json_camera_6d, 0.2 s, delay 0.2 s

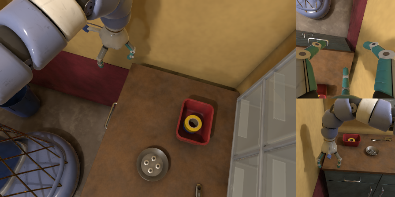R -126 -165 718, -19 30 93, 60 -72 35, 104, tips 0 -64 147, 50 29 147, -50 29 147. Camera 731, 7 -41 -91
{"arm": {"position": [-0.126, -0.165, 0.718], "rotation": [-0.781, -0.623, 0.046, 0.595, -0.721, 0.355], "gripper": 0.104, "thumb": [0.000, -0.064, 0.147], "index": [0.050, 0.029, 0.147], "middle": [-0.050, 0.029, 0.147]}}

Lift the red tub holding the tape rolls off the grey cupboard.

{"arm": {"position": [-0.058, -0.117, 0.698], "rotation": [-0.324, -0.946, -0.022, 0.908, -0.318, 0.274], "gripper": 0.073, "thumb": [0.000, -0.051, 0.147], "index": [0.034, 0.020, 0.147], "middle": [-0.034, 0.020, 0.147]}}
